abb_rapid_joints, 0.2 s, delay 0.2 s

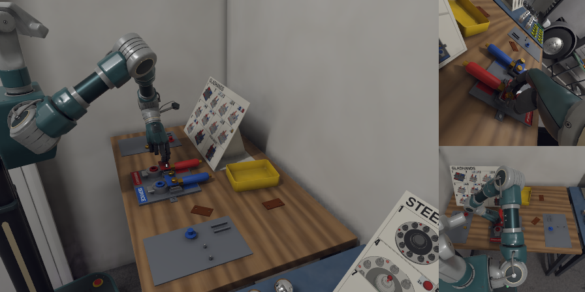R joints 124 8 -140 106 115 -82 173, 450 -99 943, 1 -1 -100, -19 -98 1, 11, tips 14 34 124, 24 59 125, 6 61 124, -10 43 56, -22 41 51. Torso joints 680. Base. Camera 51 -1087 1530, 49 74 -46, 83 -56 -1
MoveAbsJ [124.0,8.2,-139.7,105.9,114.9,-81.8,172.9], vmax, fine, tool0;
g_MoveTo 11.0;
Set_thumb [14.4,33.9,123.6];
Set_index [23.8,59.1,124.7];
Set_middle [6.1,60.7,124.4];
Set_ring [-10.1,43.3,55.8];
Set_little [-21.6,41.5,51.1];
Set_torso [680.4];
Set_base [0.0,0.0,0.0];

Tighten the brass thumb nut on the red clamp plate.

MoveAbsJ [123.4,10.4,-137.6,108.9,108.4,-82.7,170.0], vmax, fine, tool0;
g_MoveTo 11.1;
Set_thumb [14.4,32.9,123.6];
Set_index [23.9,60.0,124.7];
Set_middle [6.7,61.2,124.4];
Set_ring [-10.2,43.6,55.5];
Set_little [-21.2,41.5,51.2];
Set_base [-0.1,0.1,0.0];
